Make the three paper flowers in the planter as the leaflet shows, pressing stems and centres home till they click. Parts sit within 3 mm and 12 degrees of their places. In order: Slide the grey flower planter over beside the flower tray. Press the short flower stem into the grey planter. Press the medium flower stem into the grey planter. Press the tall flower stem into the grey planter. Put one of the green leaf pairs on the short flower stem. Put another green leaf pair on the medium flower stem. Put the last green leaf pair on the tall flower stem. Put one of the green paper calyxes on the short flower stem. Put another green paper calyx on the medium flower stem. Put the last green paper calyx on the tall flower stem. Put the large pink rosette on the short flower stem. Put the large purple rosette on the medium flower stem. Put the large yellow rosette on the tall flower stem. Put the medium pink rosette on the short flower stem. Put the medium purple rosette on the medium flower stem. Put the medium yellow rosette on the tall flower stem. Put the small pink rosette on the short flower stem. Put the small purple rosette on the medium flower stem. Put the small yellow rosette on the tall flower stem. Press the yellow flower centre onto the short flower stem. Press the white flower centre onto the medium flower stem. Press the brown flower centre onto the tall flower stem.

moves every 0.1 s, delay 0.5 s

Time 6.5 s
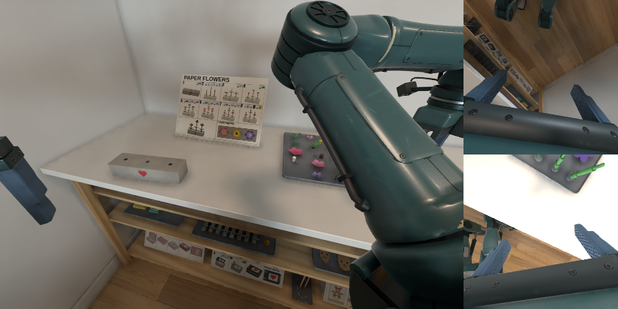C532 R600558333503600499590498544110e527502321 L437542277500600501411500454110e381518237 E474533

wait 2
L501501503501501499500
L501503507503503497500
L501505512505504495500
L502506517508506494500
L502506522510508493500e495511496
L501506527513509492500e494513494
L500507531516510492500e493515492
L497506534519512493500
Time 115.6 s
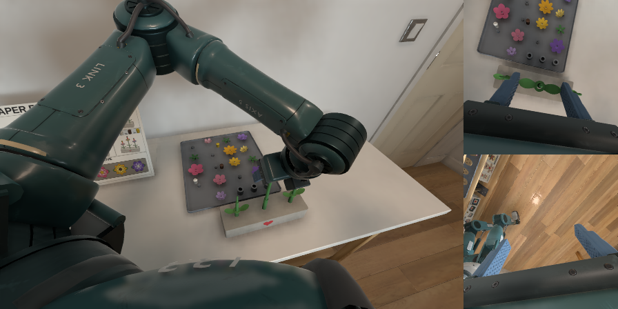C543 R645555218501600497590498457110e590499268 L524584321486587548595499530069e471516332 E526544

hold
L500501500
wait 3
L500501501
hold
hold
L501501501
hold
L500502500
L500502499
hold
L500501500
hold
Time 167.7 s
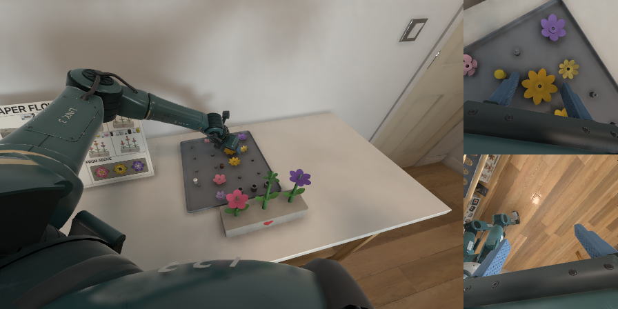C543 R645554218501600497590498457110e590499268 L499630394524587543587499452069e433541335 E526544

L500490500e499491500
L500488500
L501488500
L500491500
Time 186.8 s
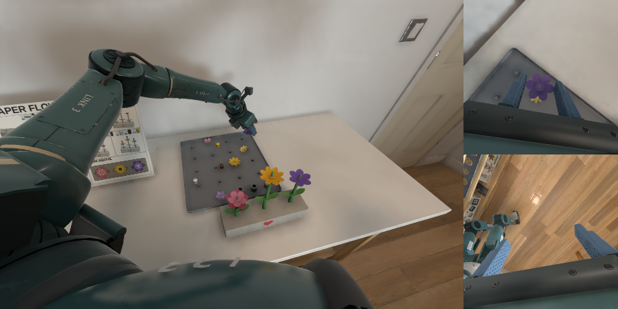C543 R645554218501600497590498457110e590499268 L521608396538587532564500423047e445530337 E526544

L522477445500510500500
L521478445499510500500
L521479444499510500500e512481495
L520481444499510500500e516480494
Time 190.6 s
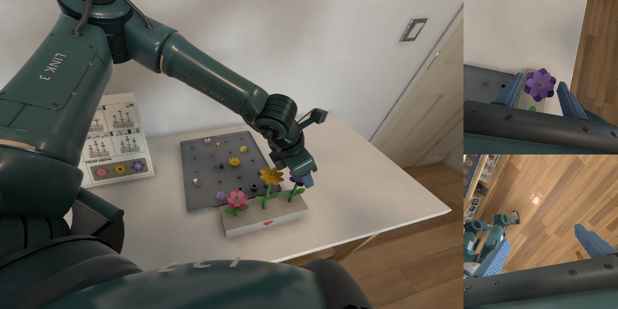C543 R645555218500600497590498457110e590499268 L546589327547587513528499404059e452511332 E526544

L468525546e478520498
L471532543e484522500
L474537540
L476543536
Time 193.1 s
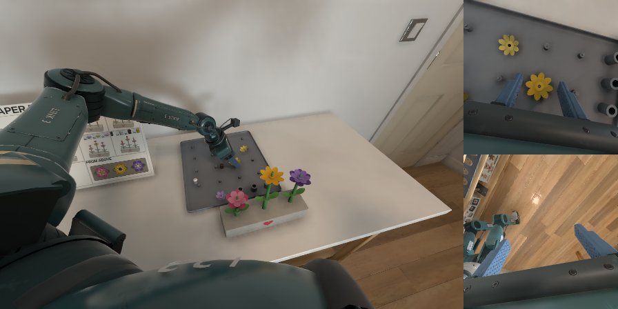C543 R645554218501600497590498457110e590499268 L505628376547587513528499404059e426541333 E526544

hold
L500500500500500500500
hold
hold
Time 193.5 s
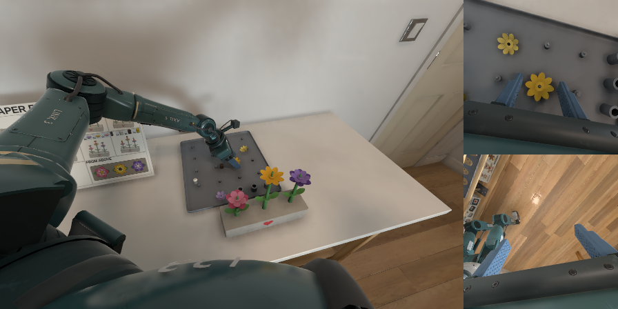C543 R645554218501600497590498457110e590499268 L505629376547587513528499404059e426541333 E526544

hold
L500499500
L500497500
L500493500
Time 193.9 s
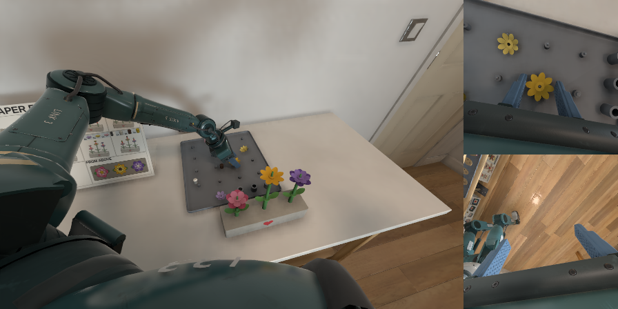C543 R645554218501600497590498457110e590499268 L505629376547587514528500404047e426541333 E526544

L500489500
L500487501
L500488501
L500491500
L500495500
hold
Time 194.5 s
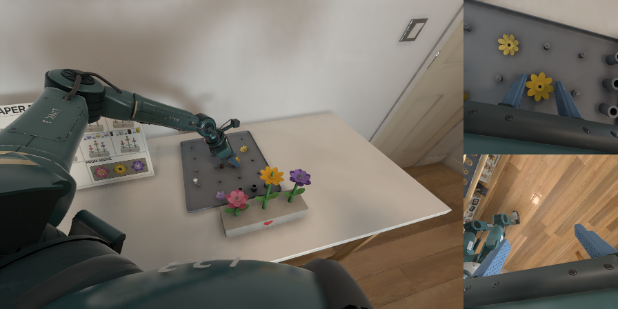C543 R645554218501600497590498457110e590499268 L505628376547587514528500404047e425540333 E526544

hold
L501487497500501500500
L503473493500502500500
L507462483500505500500
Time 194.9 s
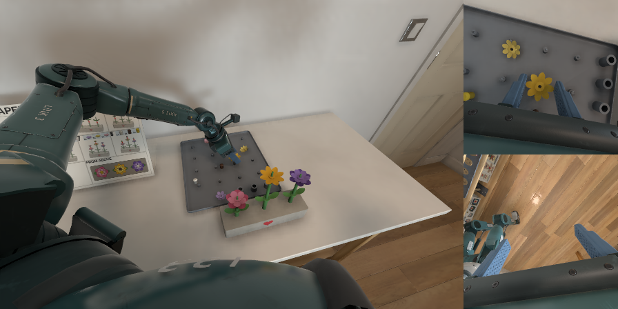C543 R645554218501600497590498457110e590499268 L505623376547587514528500404047e424538332 E526544

L510458474500507500500
L512457467500509500500e492479494
L514460462499509500500e496479495
L516463459499509500500
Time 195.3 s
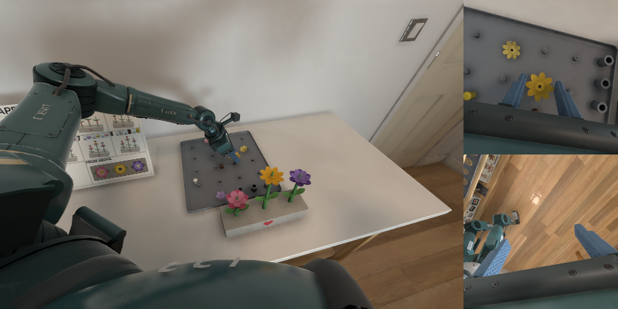C543 R645554218501600497590498457110e590499268 L506620376547587513528500404047e423537332 E526544

L517465457499510500500
L518466457500510500500
L519468456500509500500
L519471454499509500500
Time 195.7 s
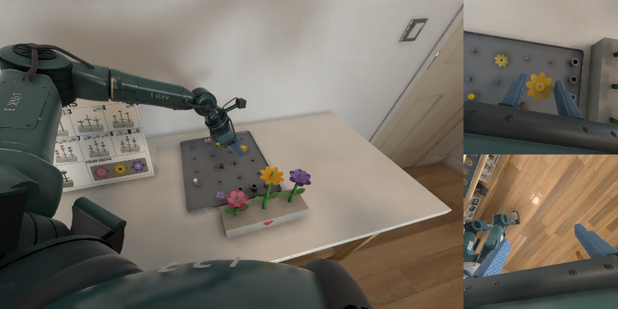C543 R645554218501600497590498457110e590499268 L510603366548587509518500402047e419529329 E526544

L518474454499509500500e514482500
L516481458500507500500e514482500
L514488463500506500500e514486501
L509499475e511494502
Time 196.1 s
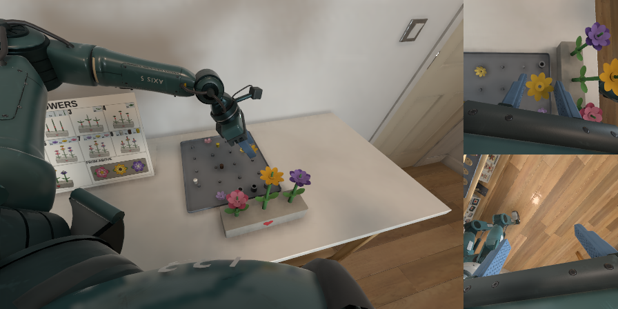C543 R645555218501600497590498457110e590499268 L517587347549587502504500400047e419521328 E526544

L504508488e507499502
L501508496
hold
hold
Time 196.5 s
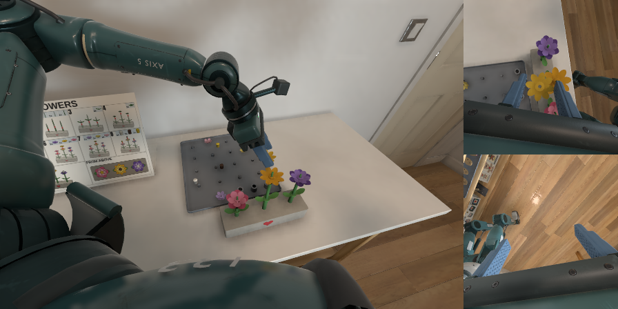C543 R645555218501600497590498457110e590499268 L525576328549587496492500400047e424513328 E526544

hold
L500502501499501500500
L499503501
L499504500
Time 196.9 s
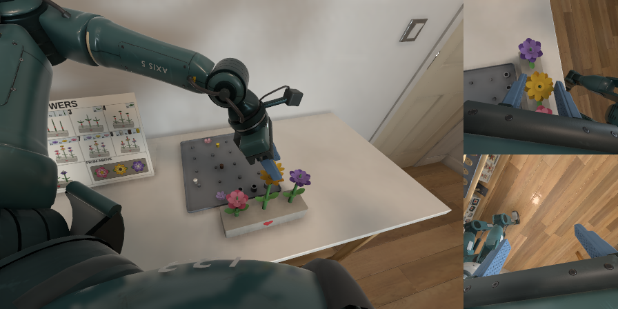C543 R645555218501600497590498457110e590499268 L528577321548587495489500401047e427512328 E526544

L500505499
L500506500
L500506500
L500506500
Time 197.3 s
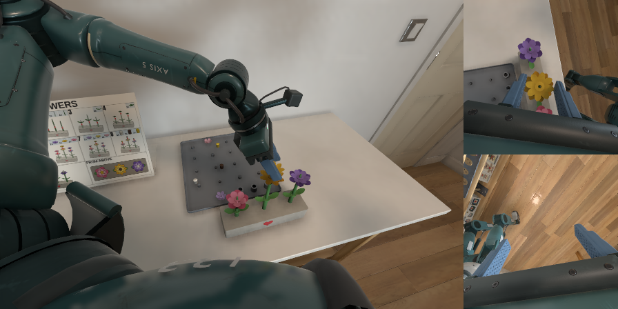C543 R645555218501600497590498457110e590499268 L528578321548587494488499401047e427512328 E526544

L500505500
L500505500
L500505500
hold
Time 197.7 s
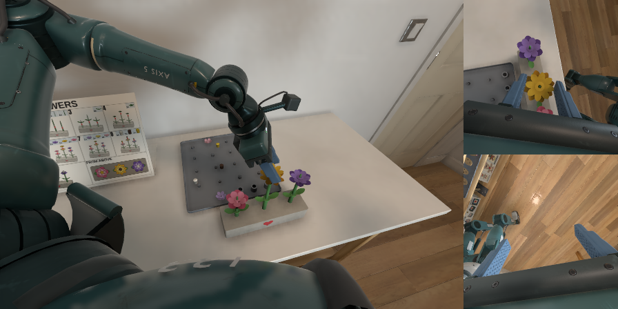C543 R645555218501600497590498457110e590499268 L527580321548587493488499401047e427513329 E526544

hold
hold
L500500500500500500515
L500500500500500500513
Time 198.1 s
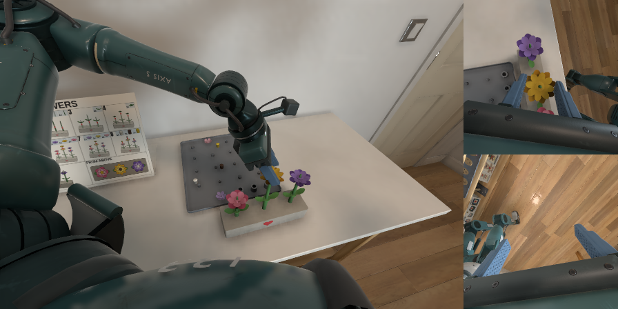C543 R645555218501600497590498457110e590499268 L527582321548587493488499401047e428514329 E526544

hold
hold
L496496503
L487489509500499500500
L479487520500493500500
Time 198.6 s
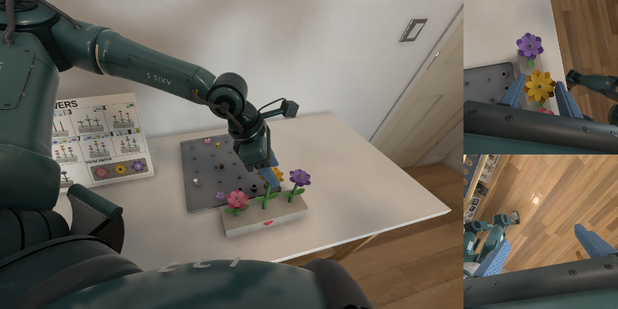C543 R645555218501600497590498457110e590499268 L527583321548587493488499401055e428514330 E526544

L475494531500484500500
L474502540500477500487e475502488
L475508542500474500500
L476512543501472500500
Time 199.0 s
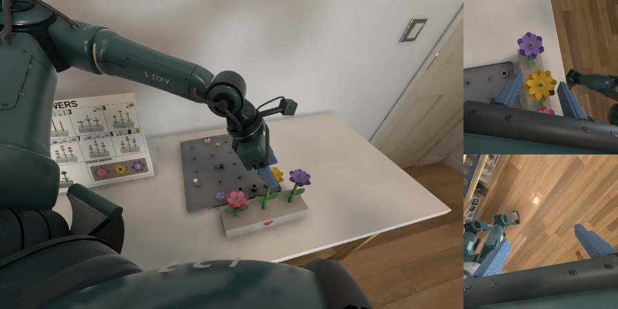C543 R645555218500600497590498457110e590499268 L525581323549587494489499401060e424515328 E526544

L478515543501473501500e490513498
L479516543500473501500
L478517542500472500500
L478518541501473500500
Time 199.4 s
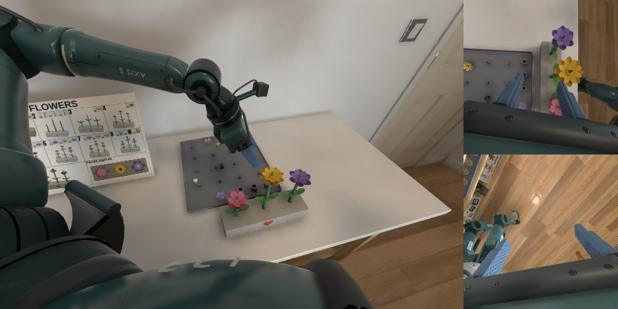C543 R645555218501600497590498457110e590499268 L515580336549587506515499401052e416516324 E526544

L478519541500473500500e501514504
L478520541500473500500
L477520541500472500500
L478520539501473500500
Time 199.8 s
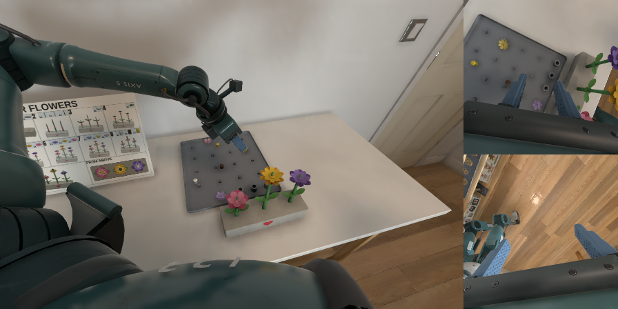C543 R645555218501600497590498457110e590499268 L503587357540587528558499419047e410521323 E526544

L479521538501473501500
L479523539500473501500
L480523539500473500500
L480523538501473500500e524509512
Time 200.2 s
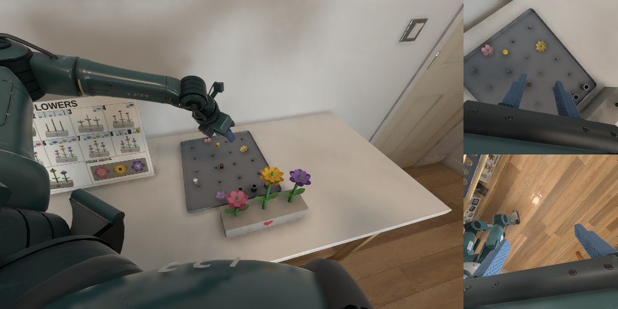C543 R645554218501600497590498457110e590499268 L494595373528587540583499444047e411525324 E526544

L481524536501473500500e529510513
L482525534500474500500e529513511
L483527531500477500500e529519510
L486525524500483500500e525518508
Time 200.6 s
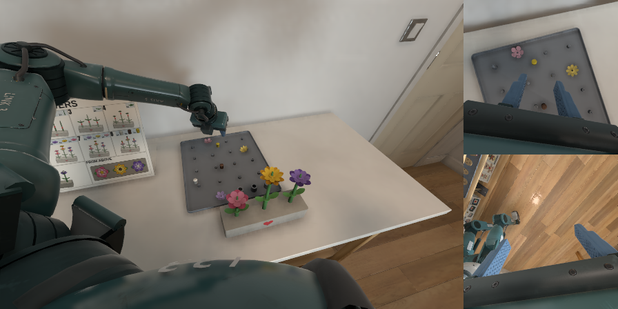C543 R645554218501600497590498457110e590499268 L484605389509587548598499483047e417529328 E526544

L492521513500491500500
L497514505
L500507502
L500501501
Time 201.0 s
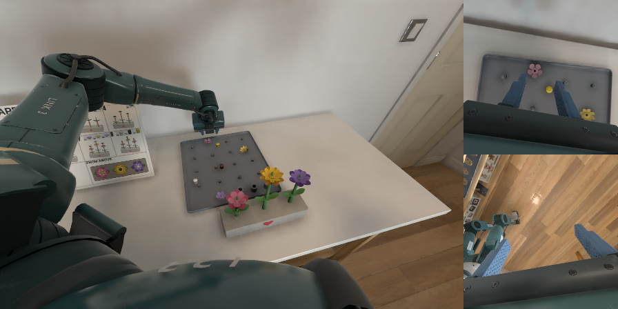C543 R645555218501600497590498457110e590499268 L476616405490587548597499523047e429534334 E526544

hold
hold
L500505500
L500511499
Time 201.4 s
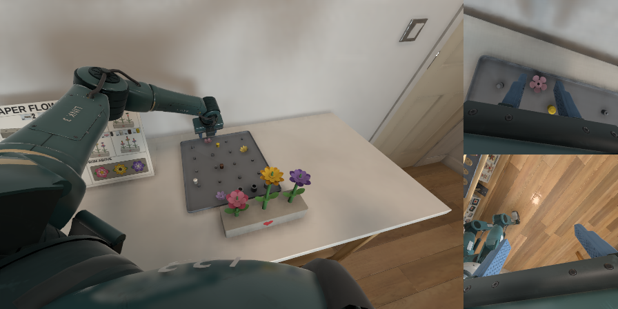C543 R645555218501600497590498457110e590499268 L472624410484587546594499534047e436541336 E526544

L500514499
L501512500501499500500
L501510499
L500507499500500500500
L499504500
